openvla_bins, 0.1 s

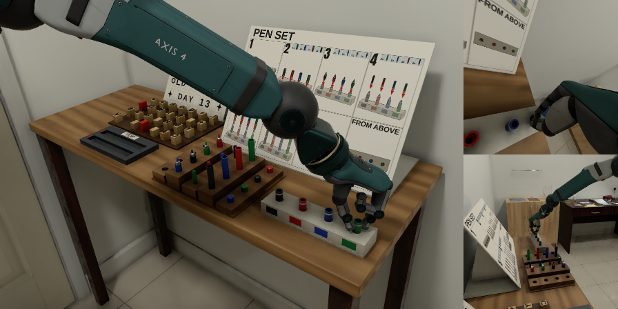R 202 109 626, 7 87 48, 100 -6 -3, 1, tips 15 35 124, 16 58 125, 7 45 63. Camera 1257, -7 -87 -48

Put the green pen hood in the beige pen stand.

128 128 128 128 128 128 3 128 125 129 128 131 129 128 128 128
